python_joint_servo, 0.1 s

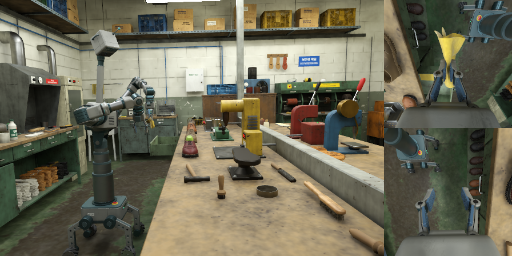R joints 128 81 -106 107 -60 94 -60, 407 -375 1017, -1 38 -93, 100 0 -1, 60. L joints 151 21 -124 110 137 -70 155, 398 65 1057, 0 0 -100, -100 0 0, 6. Torso joints 275. Base. Camera 762 -2096 1242, -1 99 -12, 100 1 -3
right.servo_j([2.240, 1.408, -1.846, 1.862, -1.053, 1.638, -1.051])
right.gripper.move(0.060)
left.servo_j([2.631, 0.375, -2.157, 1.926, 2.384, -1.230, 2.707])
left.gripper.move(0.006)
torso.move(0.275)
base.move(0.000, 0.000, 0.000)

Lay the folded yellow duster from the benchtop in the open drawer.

right.servo_j([2.239, 1.409, -1.847, 1.858, -1.053, 1.638, -1.055])
left.servo_j([2.629, 0.370, -2.156, 1.922, 2.385, -1.231, 2.707])
base.move(-0.012, 0.041, 0.000)
